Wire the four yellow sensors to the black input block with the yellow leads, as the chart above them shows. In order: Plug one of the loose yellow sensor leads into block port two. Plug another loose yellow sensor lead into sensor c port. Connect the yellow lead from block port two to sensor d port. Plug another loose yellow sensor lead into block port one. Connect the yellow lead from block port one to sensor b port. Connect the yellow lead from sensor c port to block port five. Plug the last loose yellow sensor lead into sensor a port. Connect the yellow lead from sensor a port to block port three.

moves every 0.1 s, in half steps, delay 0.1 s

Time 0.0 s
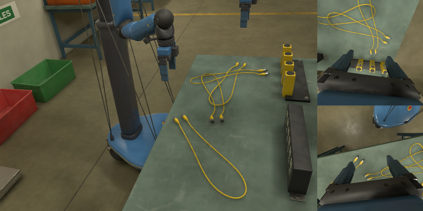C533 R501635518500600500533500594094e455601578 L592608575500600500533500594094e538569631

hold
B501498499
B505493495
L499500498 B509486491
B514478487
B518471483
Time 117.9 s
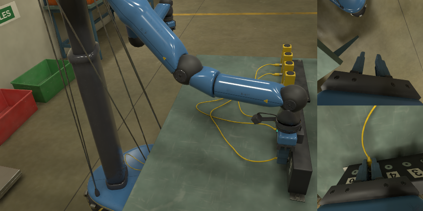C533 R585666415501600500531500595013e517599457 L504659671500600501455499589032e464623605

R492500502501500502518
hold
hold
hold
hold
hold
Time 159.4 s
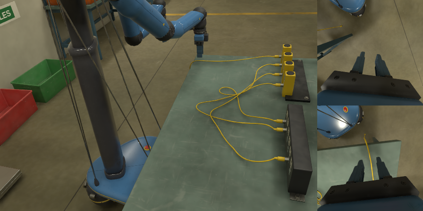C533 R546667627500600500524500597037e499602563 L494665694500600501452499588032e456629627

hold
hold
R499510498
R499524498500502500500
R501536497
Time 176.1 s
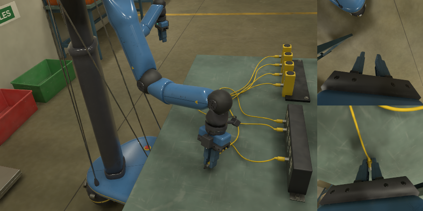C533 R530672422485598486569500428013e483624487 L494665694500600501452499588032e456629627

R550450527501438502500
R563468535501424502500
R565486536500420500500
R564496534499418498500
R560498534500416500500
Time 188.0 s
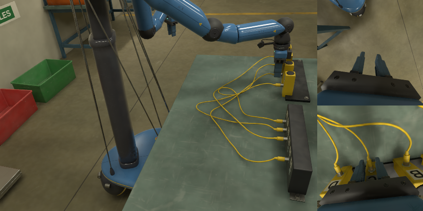C533 R628666551500600500530500595032e549599540 L510665715500600501450499586032e474629647

hold
hold
hold
R498500501500500500468
hold
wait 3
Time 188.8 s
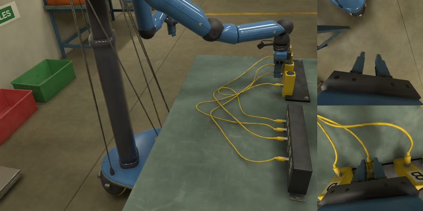C533 R627667551500600500530500595016e549599540 L510665715500600501450499586032e474629647

hold
R499498498
hold
R503500497
R511500495
R516500492
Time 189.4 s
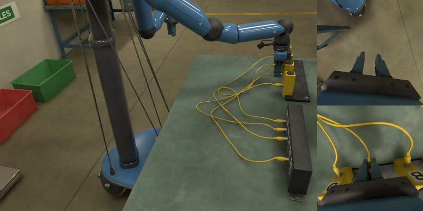C533 R627667551499600500530500595013e549599540 L510665716500600501450499586032e474629647

R520502491
R520504491
R520506491
hold
R518500492
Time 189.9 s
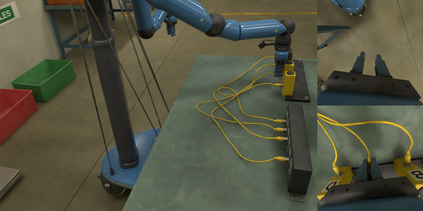C533 R628667551498600500530500595013e552595540 L509665716501600501450499586032e474629647

R513500494
R501500497
R496502500
hold
hold
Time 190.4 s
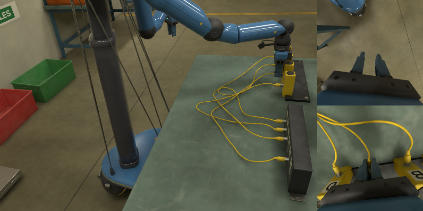C533 R628667551500600500530500595013e549599540 L510665715500600501450499586032e474629647

hold
R497500499500502500540
R497500499500502500540
R496500500500500500540
R497500499500500500540
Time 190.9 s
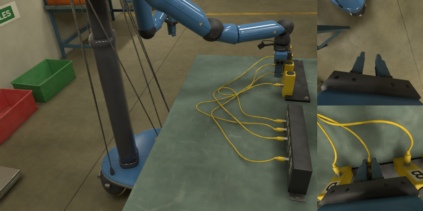C533 R628667551500600500531500595023e549599540 L510665715500600501450499586032e474629647

R500498500500500500530
R500498500
hold
hold
R499494498
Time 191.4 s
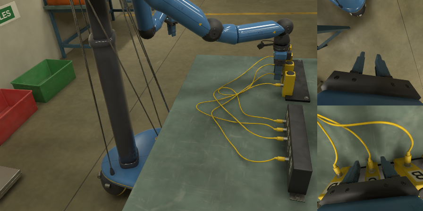C533 R628667551500600500531500595060e549599540 L510665715500600501450499586032e474629647

R499482498
R492470502
R483464506
R464470512
R440480519
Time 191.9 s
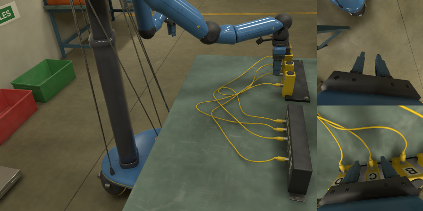C533 R625660551501600500531500595060e546602540 L510665715500600501450499586032e474629647

R419490525
R410494529
R416494528
R431496523
R448498517
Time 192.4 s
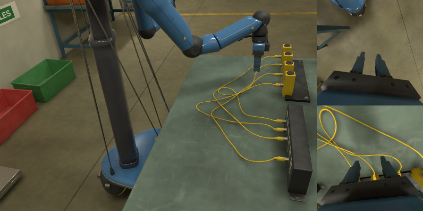C533 R603657558501600500530500595060e529616541 L510665715500600501450499586032e474629647

R466498512
R479498507
hold
hold
hold
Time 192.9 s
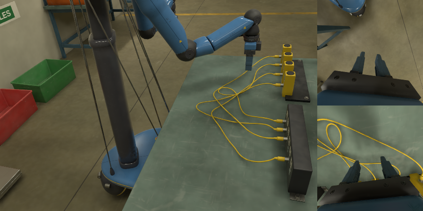C533 R597657561500600500531500595060e522620542 L510665715500600501450499586032e474629647

hold
hold
hold
hold
hold
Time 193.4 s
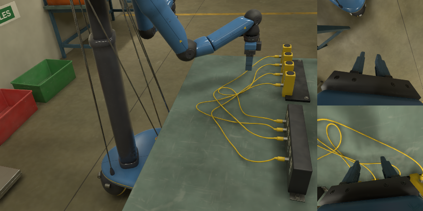C533 R597657561500600500531500595060e522619542 L510665715500600501450499586032e474629647

hold
hold
hold
hold
hold
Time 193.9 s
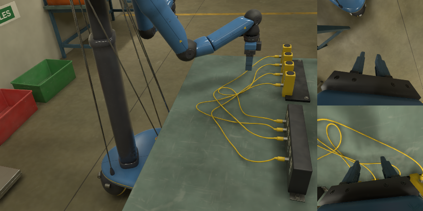C533 R597657561500600500531500595060e522619542 L510665715500600501450499586032e474629647

done
